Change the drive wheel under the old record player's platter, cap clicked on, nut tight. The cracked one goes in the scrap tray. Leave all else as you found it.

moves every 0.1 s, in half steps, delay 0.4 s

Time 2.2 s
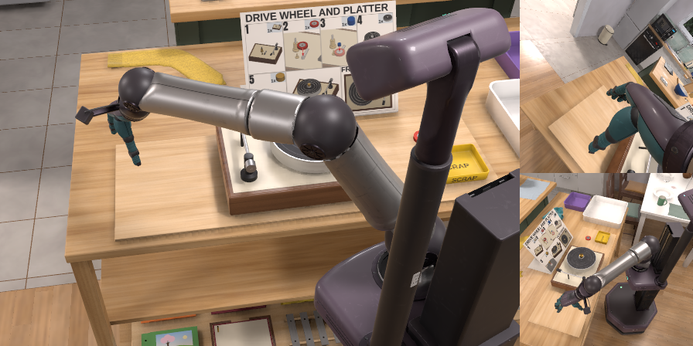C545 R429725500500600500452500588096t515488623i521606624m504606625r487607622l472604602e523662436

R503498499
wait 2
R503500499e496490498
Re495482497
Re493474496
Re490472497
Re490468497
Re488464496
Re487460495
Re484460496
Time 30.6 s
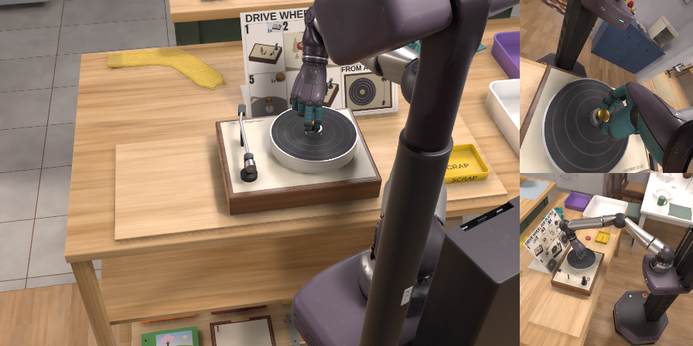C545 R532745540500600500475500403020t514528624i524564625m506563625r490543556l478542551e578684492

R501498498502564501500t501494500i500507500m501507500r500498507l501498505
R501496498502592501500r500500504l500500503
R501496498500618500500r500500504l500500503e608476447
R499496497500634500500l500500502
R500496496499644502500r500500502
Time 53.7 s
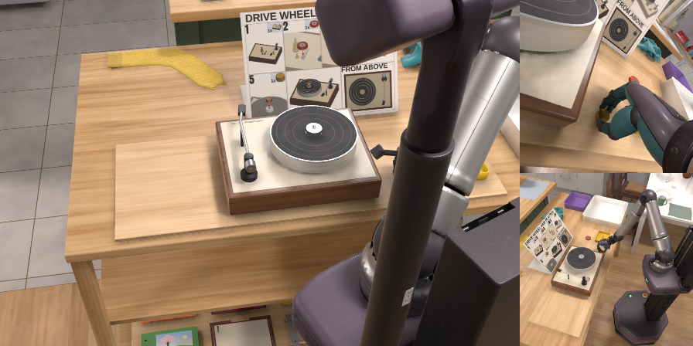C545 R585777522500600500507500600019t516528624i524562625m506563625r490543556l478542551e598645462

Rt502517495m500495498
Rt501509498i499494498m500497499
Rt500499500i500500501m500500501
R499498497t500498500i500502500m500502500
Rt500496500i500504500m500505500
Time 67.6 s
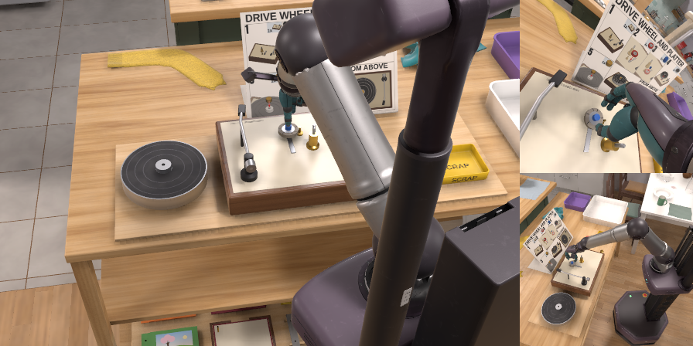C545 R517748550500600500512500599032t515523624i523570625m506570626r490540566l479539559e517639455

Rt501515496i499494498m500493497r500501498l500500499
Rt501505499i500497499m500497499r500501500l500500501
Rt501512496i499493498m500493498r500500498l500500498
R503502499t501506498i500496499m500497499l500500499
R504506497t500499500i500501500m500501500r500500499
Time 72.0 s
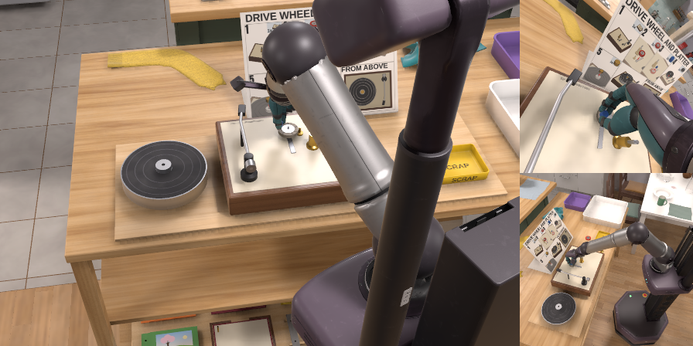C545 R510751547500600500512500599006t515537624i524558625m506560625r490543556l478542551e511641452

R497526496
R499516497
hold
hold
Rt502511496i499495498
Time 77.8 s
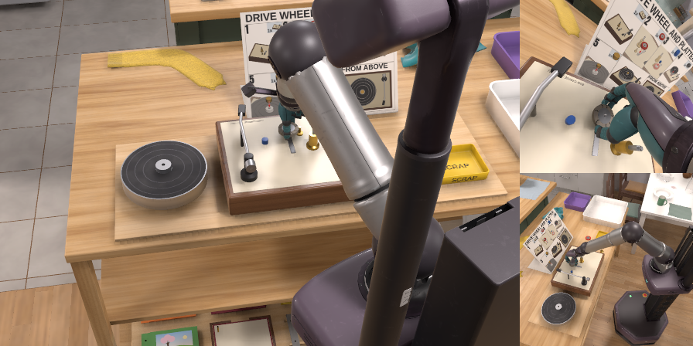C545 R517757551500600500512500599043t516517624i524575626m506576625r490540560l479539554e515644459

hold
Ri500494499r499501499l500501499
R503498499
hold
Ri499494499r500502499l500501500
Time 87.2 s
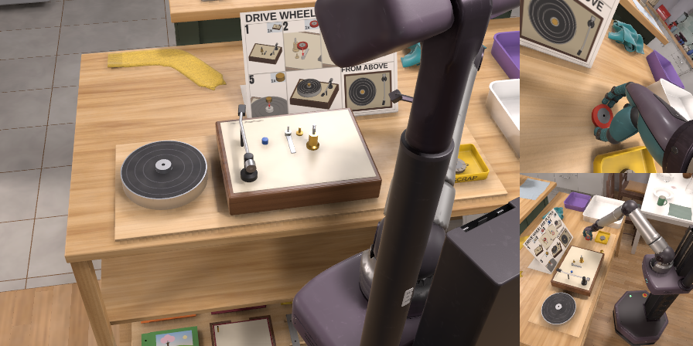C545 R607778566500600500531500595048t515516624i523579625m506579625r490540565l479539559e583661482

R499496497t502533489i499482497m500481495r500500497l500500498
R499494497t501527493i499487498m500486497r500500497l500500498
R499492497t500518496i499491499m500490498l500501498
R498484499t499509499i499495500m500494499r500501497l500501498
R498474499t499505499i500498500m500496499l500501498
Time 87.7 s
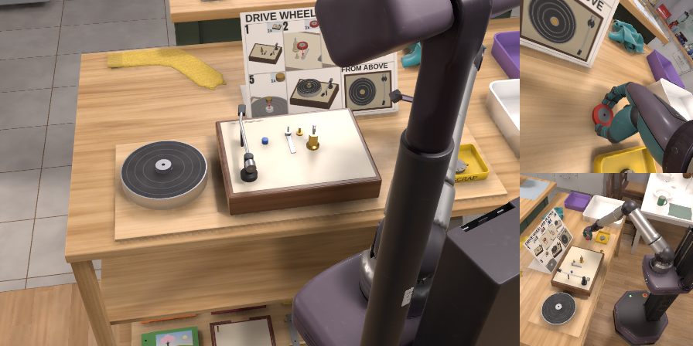C545 R607778566500600500531500595041t516520624i523575625m506576625r490540561l479540555e583661482

R498470499t499504499r500501499
R499472497i500499499r499502500l500501500
R499480497t501509499i499497499m500495499l500500501
R499486497t501517497i499494499m500492498
Rt502526494i499489499m500487497
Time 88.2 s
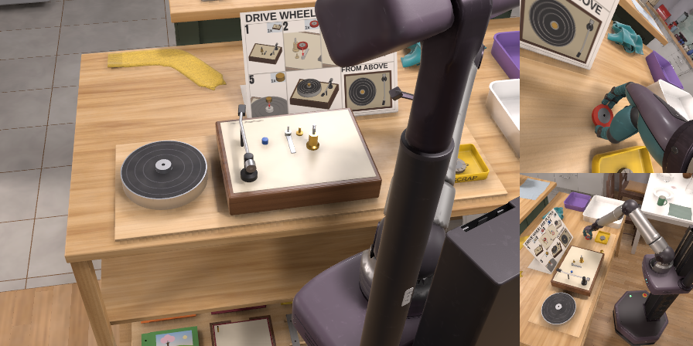C545 R607775566500600500531500595044t515518624i524576626m506577625r490541557l478541552e583659481

Rt502529493i499487498m500485496l500500499
Rt502528493i499486498m500484496r500501499
Rt502524494i499488498m500486496
R499496497t501518496i499491498m500489497l500501499
R496488498500498500500t501513498i499494499m500492498r500500499
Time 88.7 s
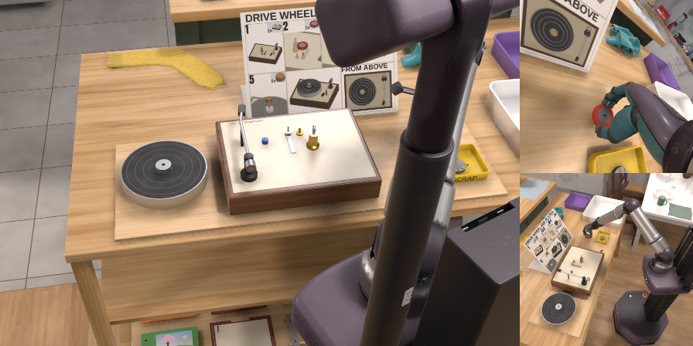C545 R607772566500600500531500595042t515519624i524576625m506577625r490542557l478541552e582657480

R490476497t501510498i499496499m500493498
R473460495500496500500t500509499m500494499
R450448491500496500500i499497500l501500500
R419438486501494498500t500514498i499495500m500493499
R391436480500494500500t501518497i499493499m500491498
R372438477500492500500t501516497
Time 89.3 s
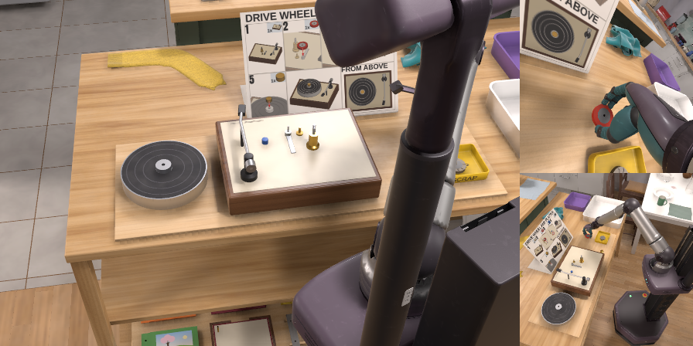C545 R607771566500600500531500595043t515518624i524575625m506576625r490543556l478542551e582656479

R367444474500492500500t501514498i499494499m500491498
R364446474500492500500t501512498i499495499m500492498
R361446475500492500500t500511498m500493498
R361446475498492499500i500496499
R362446474498492499500t500511498
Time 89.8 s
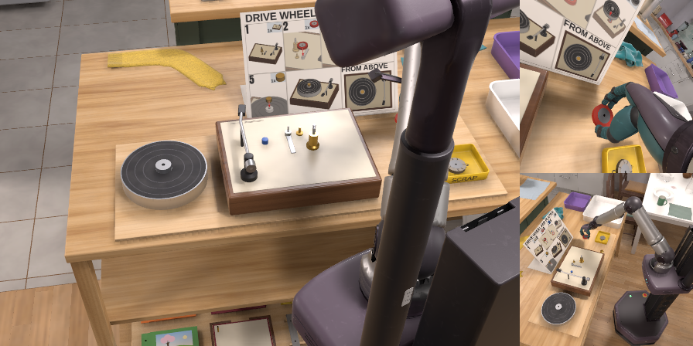C545 R586758563500600500526500597042t515518624i523575625m506576626r490543556l478542551e564643473

R363448472498492499500t501514497i499495499m500493498
R363450472500492500500t501517497i499494499m500492498
R362460474500492500500t501518496i499493499m500491497
R362474474500492500500t501519496i499492499m500490497
R370498476500492500500
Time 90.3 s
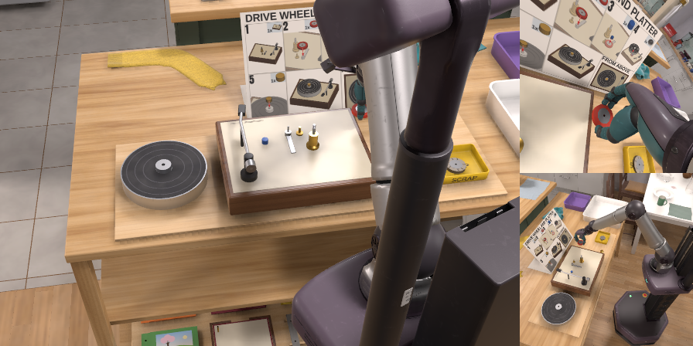C545 R560748558500600500521500598043t515518624i524575625m506576625r490543556l478542551e545636466

R383522478
R407540482499494502500
R434548487t500517497
R465544493
R485536494500498500500
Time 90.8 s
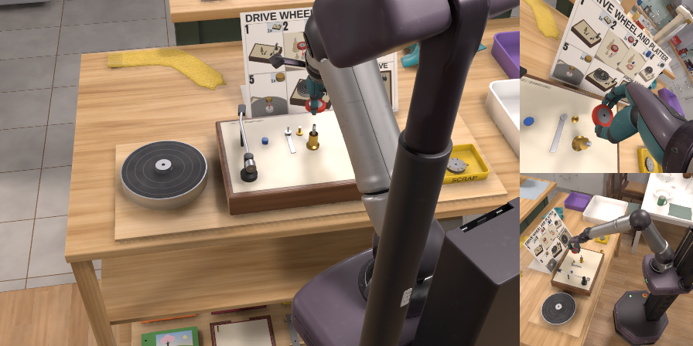C545 R530741553500600500515500599042t515519624i523575625m506576625r490543556l478542551e526634455

R496524498
R501516498t501516497i499494499m500491498
R503508499
Rt501515497
hold
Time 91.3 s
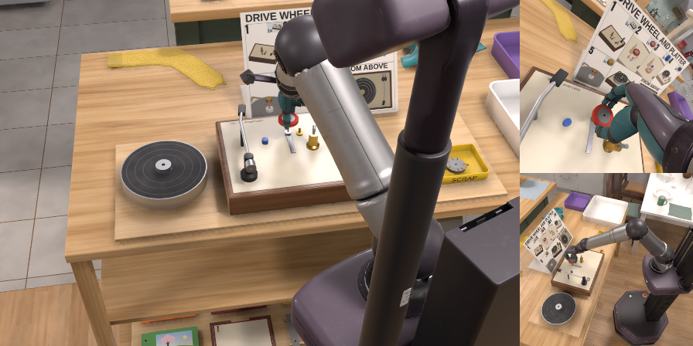C545 R516749551500600500512500599042t515518624i523575625m506576625r490543556l478542551e516640456

hold
Rt501516497
hold
R504498500
hold
R504500500
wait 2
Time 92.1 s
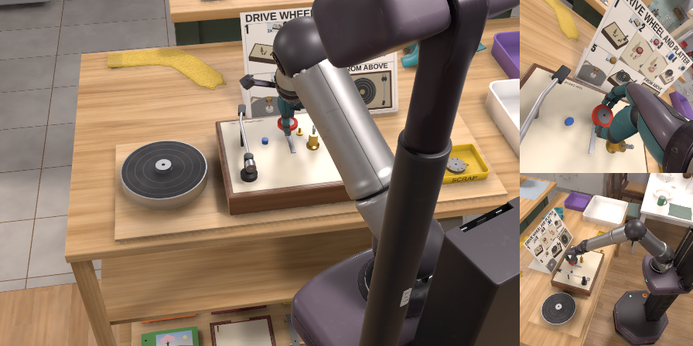C545 R516752550500600500512500599042t515518624i523575625m506576625r490543556l478542551e516641457

R504500500
R504502500
R504506500
R503508499
R503510499
R503510499
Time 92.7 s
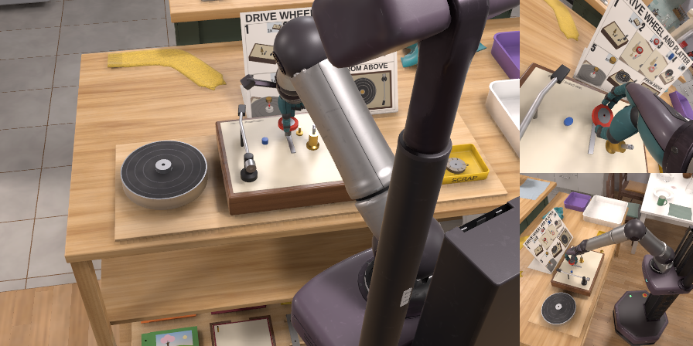C545 R517752551500600500512500599042t515518624i523575625m506576625r490543556l478542551e516641457

hold
hold
hold
R502502496
R502506496t500517497i499493499
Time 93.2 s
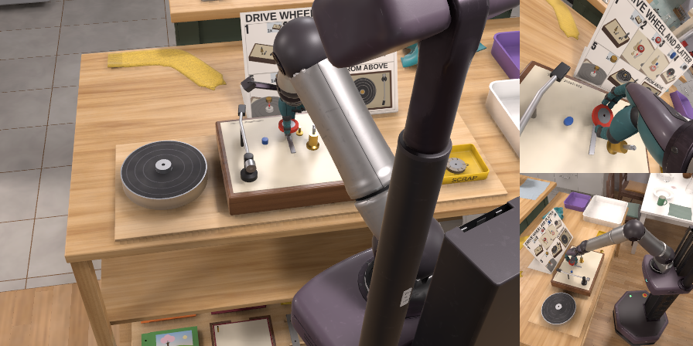C545 R517754551500600500512500599042t515518624i523575625m506576625r490543556l478542551e516642458

R501510498
R503514499
R503514499
R503512499
Rt499516497
hold
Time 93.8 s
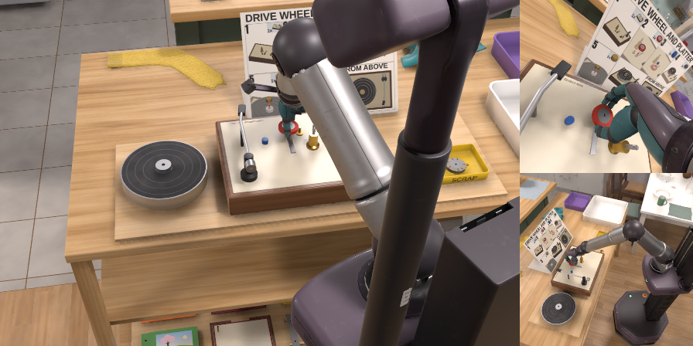C545 R517755551500600500512500599042t515518624i523575625m506576625r490543556l478542551e516643459

hold
Rt500512498i500495499m500493498
R503498499t500504500i500498500m500498500
R502496496t500499500i500501500m500501500
R502494496t500497500i499503500m500503500
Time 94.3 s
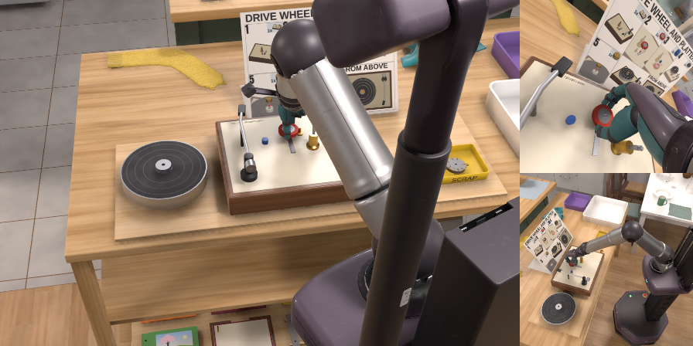C545 R517757551500600500512500599042t515518624i523575625m506576625r490543556l478542551e515644460

R502490496t500495500i499505500m500505500
R501484498t500493500i500508500m500507500r500498503l500498504
R496470498t500495500i501505500m500504500r500497504l500499503
R491458495r500500505l501498506
R479444489r500500503l500500503
R466438479r500500502l500500503
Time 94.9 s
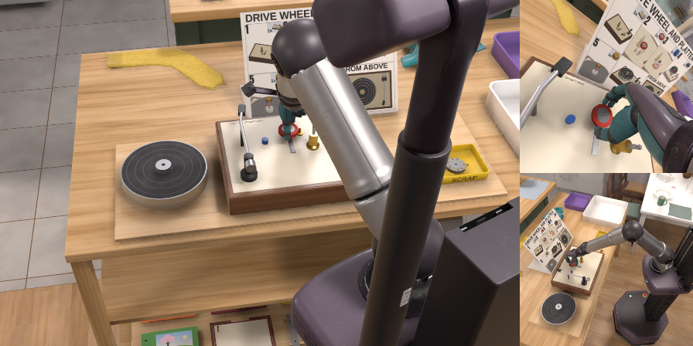C545 R517756550500600500512500599054t515513624i523581625m506582625r490542557l478541552e516643459

R452444472r500500502l500500502
R445456468r500500502
R447484472r500500502
R456510476r500500502l501500501
R473538483
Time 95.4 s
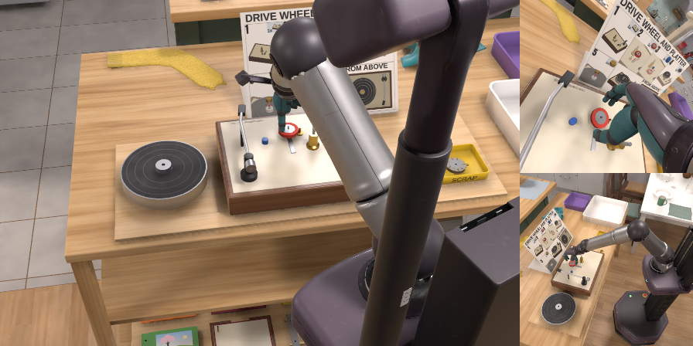C545 R513747548500600500512500599059t515510624i524584625m506584625r490541562l478540557e515639453

R487550491r500500501l500499501
R498548495r500499501l500499501
R501534498
R503518499
hold
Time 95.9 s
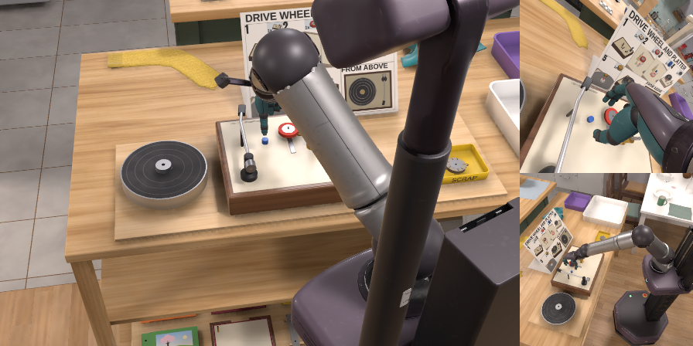C545 R503747543500600500512500599059t515510624i524584625m506584625r490541565l479540559e508640446

hold
hold
R503508499t500506500i500494500m500494500
R503518499t500512500i500488500m500488500
R502530501t500512500i500488500m500488500
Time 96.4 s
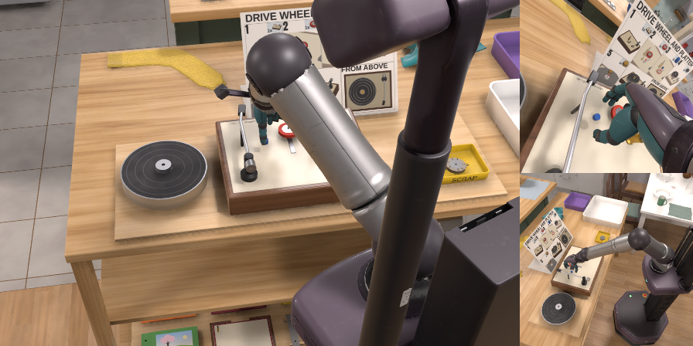C545 R503753543500600500512500599059t515510624i524584625m506584625r490540566l479539560e506643448

R502536501t500511500i500488500m500488500
R502532501t500508500i500495500m500495500
R503522499t500503500i500496500m500496500
R503510499t500499500i500499500m500499500
Rt500504499i499496499m500496499r500500499l500500499
Rt500501500i500499500m500499500r500500501l501500500
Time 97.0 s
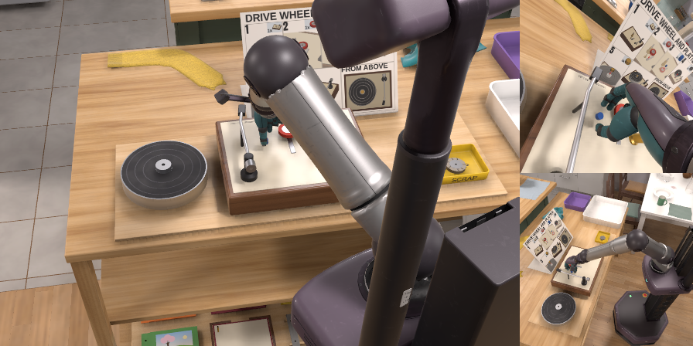C545 R503757543500600500512500599032t515523625i524570625m506570625r490540566l479539560e505645450

Rt500505499i500498500m500498499r500500499l500500499
Rt499500500i500501500m500501500r500500501l500500501
Ri500501500
Rt500503500i500496500m500496500
Ri500496500m500496500
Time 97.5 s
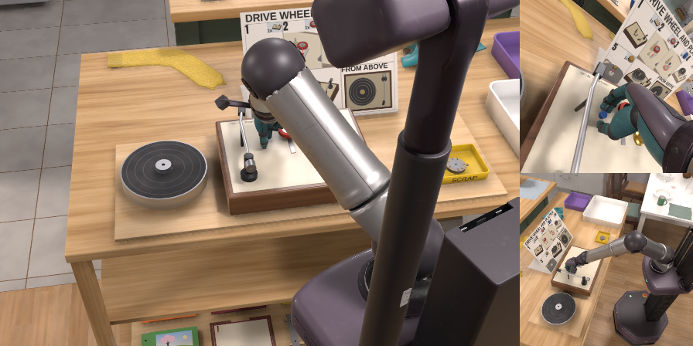C545 R503760543500600500512500599022t515528624i524565625m506565625r490540566l479539559e504647452

Rt500504500i500495500m500496500l500500499
Rt500503500i500496500m500496500
Rt500503500i500496500m500496500
Rt500503500i500495500m500496500
Rt500499500i500499500m500501500
R500498500t500504499i499499499m500499499r500500499
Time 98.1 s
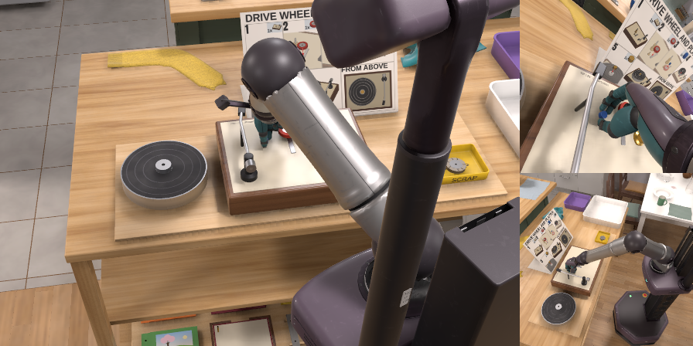C545 R503760543500600500512500599013t515532624i524561625m506561625r490540566l478539560e504647452

R500496500t501509497i499497498m500497498r500500497l501501498
R502496501t501511497m500496498
R503492499t501507498r500500497l501501497
R503490499r500500497
R503484499r500500497l500500498
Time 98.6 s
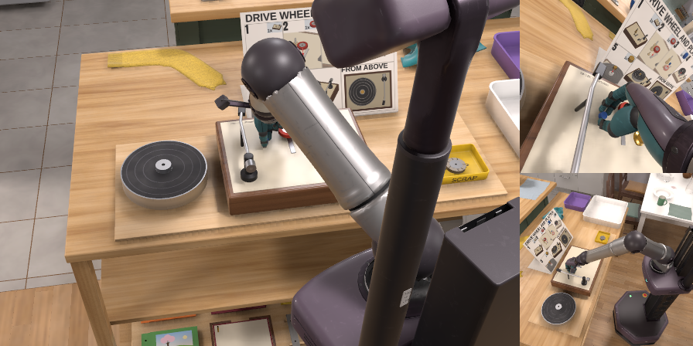C545 R503760543500600500512500599010t515533624i524558625m506559625r490540566l478539559e504647452

R503482499r500500497l500500498
R503482499
Rt500507498i499496499r500501497l500501498
Rl500501498
Rt500508498m500496499r500501498l500501498
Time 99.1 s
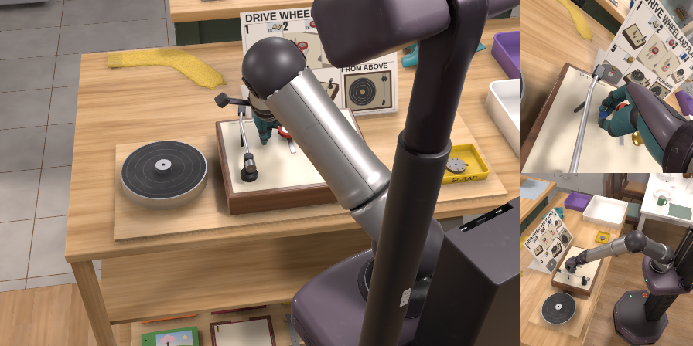C545 R503758544500600500512500599009t515535624i524558625m506559624r490540561l479540555e504646451

Rt501508498r500501498l500501498
hold
R503498499m499495498r500501499
R503490499t501509497r500501499
R501478498
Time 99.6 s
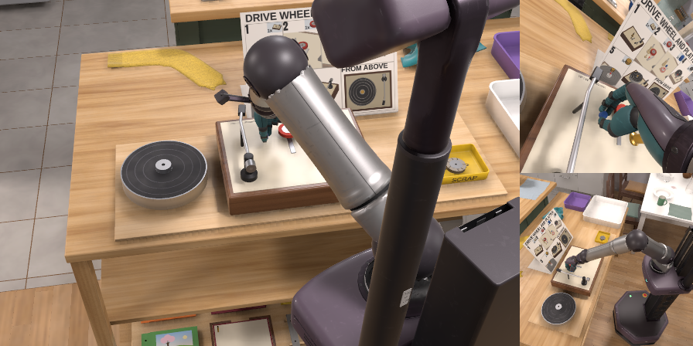C545 R503757544500600500512500599009t515535624i524558625m507559625r490541557l478541552e505645450

R503458499t501510497i499495498m500495498
R504440500i499494498r499501500
R515432506m500494498
R527436510
R546462520
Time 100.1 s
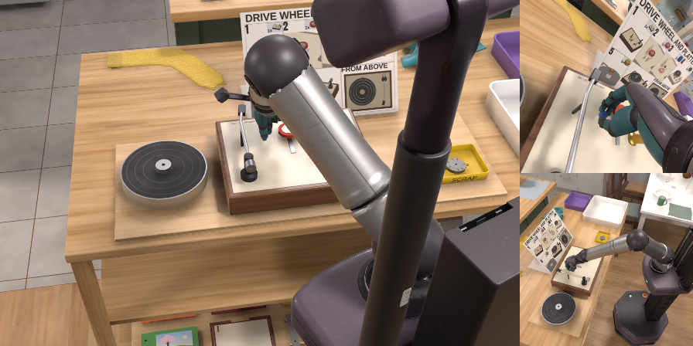C545 R503755543500600500512500599008t515535624i524558625m506558625r490542556l478542551e505645450

R558490527
R562520529
R557538526
R542544518
R528538511
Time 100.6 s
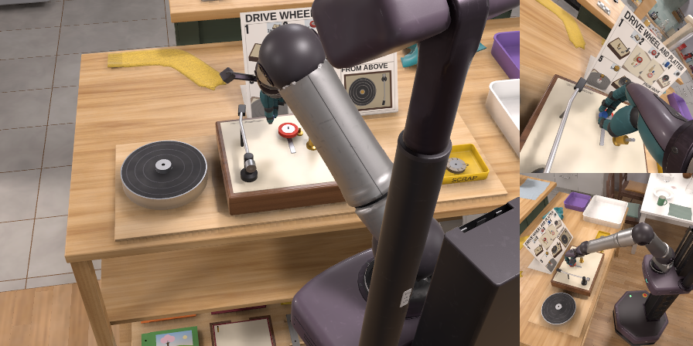C545 R507743546500600500512500599008t515535624i524557625m506558625r489543556l478542551e511638447

R513526505
R506516501
hold
hold
hold
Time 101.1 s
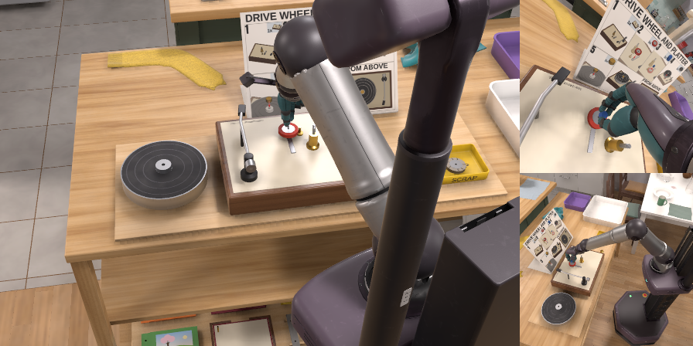C545 R517751550500600500512500599008t515535624i524557625m506558625r489543556l478542551e516640456

R503502499
R505504498
R504506500
R503506499
R503508499
R503508499
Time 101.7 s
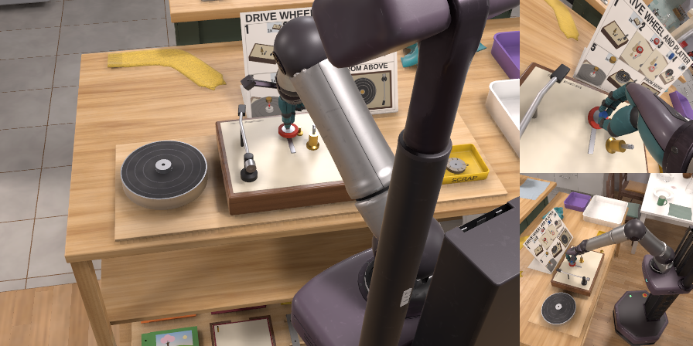C545 R517752551500600500512500599008t515535624i524557625m506558625r489543556l478542551e516641457

Rt500511497i499496499
hold
hold
hold
Rt500505498i500498499m500497498
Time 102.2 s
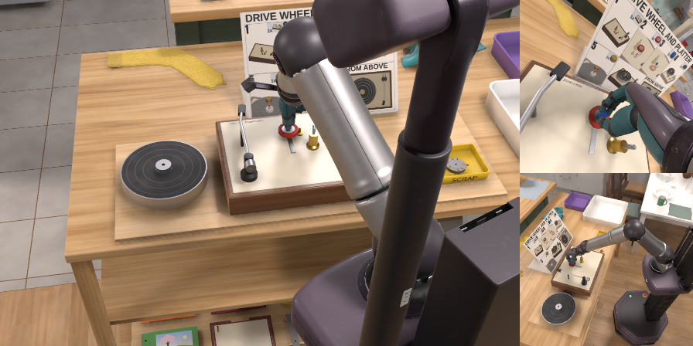C545 R517754551500600500512500599007t515535624i524557625m506557625r489543556l478542551e516642458

R503498499t500499500i500499500m500499500
R503496499t500498500i500502500m500502500
R503494499t500496500i500505500m500504500
R503492499t500490500i501512500m500512500r500499502l500499501
R501490498i500511500m500511500r500500504l500500503
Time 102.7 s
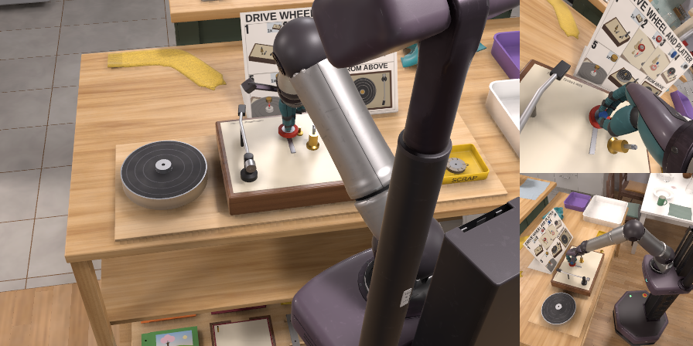C545 R517754551500600500512500599008t515535624i524557625m506557625r489543556l478542551e516642458

R501486498t500494500m500507500r500499504l500499504
R499484497t500499500i499502500l501497504
Rr501497504l501498505
R501492498r501498504
Rr500499504
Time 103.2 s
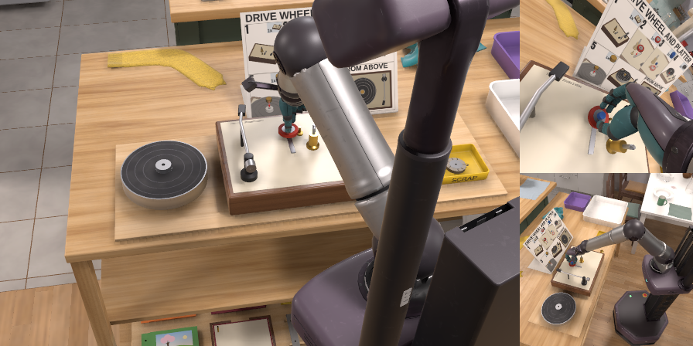C545 R517753551500600500512500599028t515525624i524568625m506568625r490542558l478541552e517642458

Rl500500501
Rr500500502l500500501
hold
Rt500505500i500496500m500495500
hold
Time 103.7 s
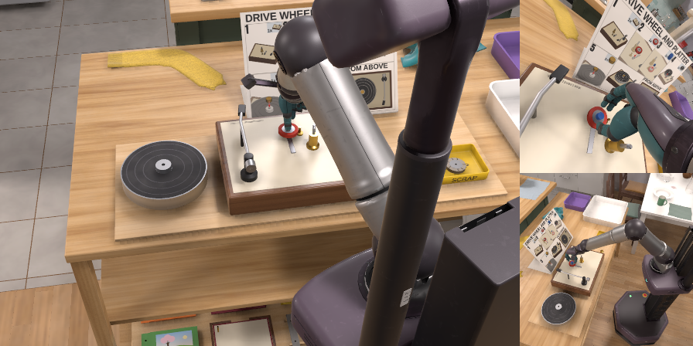C545 R517751551500600500512500599031t515524624i524570625m506570625r490540564l479539559e517641457

Ri500496500m500495500
Rt500504500i500496500m500495500
Rt500504500i500496500m500495500
Rt500504500i500495500m500495500
Rt500504500i500495500m500495500
Rt500504500i500495500m500495500
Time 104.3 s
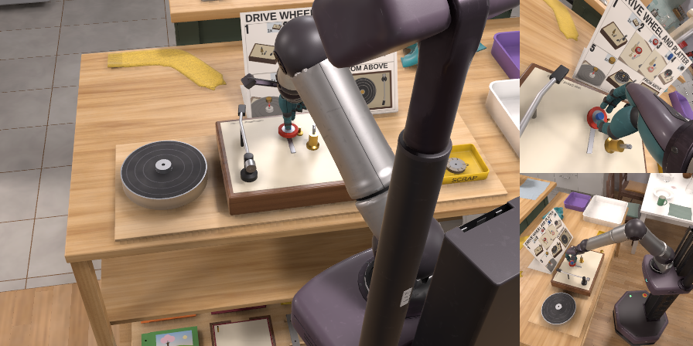C545 R517751551500600500512500599021t515529624i523566625m506564625r490540566l479539560e517641457

Rt500504500i500495500m500495500
Rt500504500i500495500m500495500
Rt500504500i500495500m500495500
Rt500504500i500495500
R501500498t500504500i500496500
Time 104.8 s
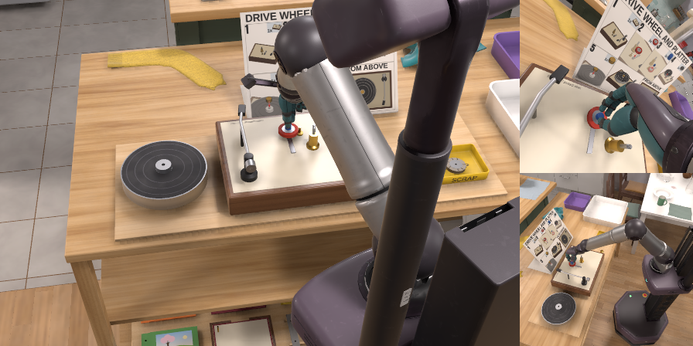C545 R517751551500600500512500599007t515535624i524558625m506556625r490540566l479539560e517641457

R503504499t500501500i500499500
R503506499t500506498i499496498m500497498r500500499l500500499
R503508499t501511496i498494498m500495497r500500497l501500497
R501510498t501514494i498493497m499492496
R502514496t501513495m499493497r500500497l501501497
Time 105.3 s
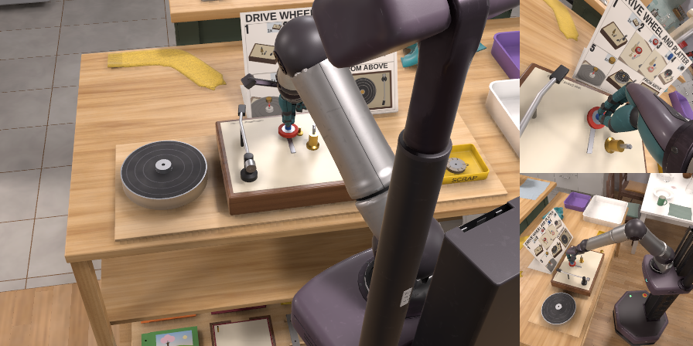C545 R517751551500600500512500599000t515540625i524551626m506551626r490540566l479539560e517641457

R502516496t501507498i499496499m500496500r500500497l500500498
Rt501506498m500498500r500500497l500500498
Rr500501498l500501498
Rt501509497i499497498
Rt501510497i499496498m500499499r499501499
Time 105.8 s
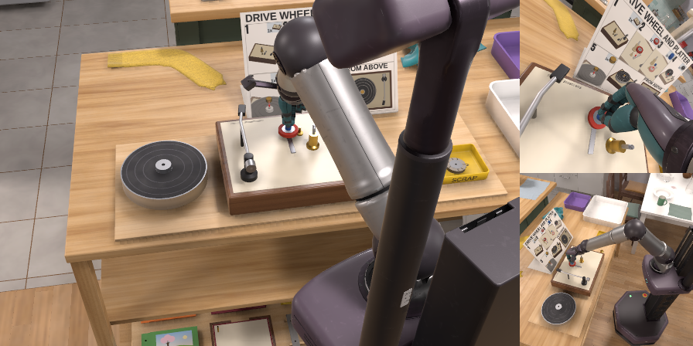C545 R517753551500600500512500599000t515542624i523550625m505548624r490540562l479540556e516641457

Rt501511496m500497499r499501499l500500499
R503510495t501511496l500500499
R503504495t501506498i500500499m500502501r500500501l500500501
R503496495t500495500i501509501m501511502r500500502l501498503
R502494496t500488501i502516502m501516502r500499506l501497504
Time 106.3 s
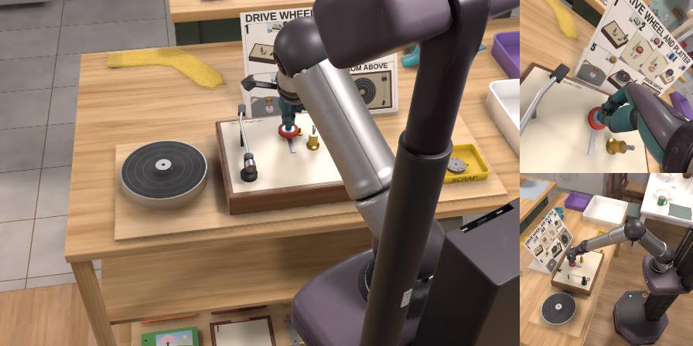C545 R517753551500600500512500599000t515541624i523549625m506547623r490541559l479541553e516642458

R504492497i502513501m501516502
R503498499i499507499m500513501r500500504l500500502
R503506499t500497500m500505500
R503514499m500501500l500501501
R503516499m500498500l500500501
R504512497l500500501
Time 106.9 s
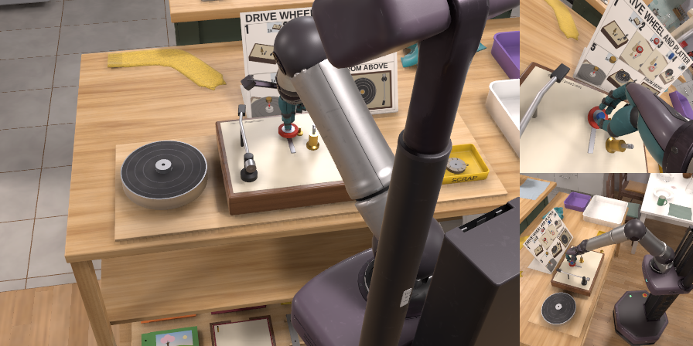C545 R517752550500600500512500599018t515531625i525564626m507563625r490540565l479538557e516641457

hold
hold
hold
Rt500506499i500496500m500495500
hold
